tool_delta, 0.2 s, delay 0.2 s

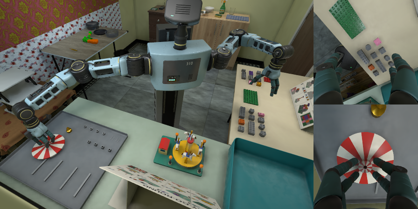R -579 745 495, 2 100 -5, 94 -4 -34, 33, tips 19 -24 131, 19 24 131, -19 24 131, -19 -24 131. L 639 597 784, -1 100 -1, 54 0 -84, 112, tips 19 66 131, 19 -66 131, -19 -66 131, -19 66 131. Base. Camera 1575, 0 69 73, 100 -1 0

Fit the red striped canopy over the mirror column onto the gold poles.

R500501508500500500499t500500500i500500500m500500500r500500500 L500500500t500500500r500500500 B500500500
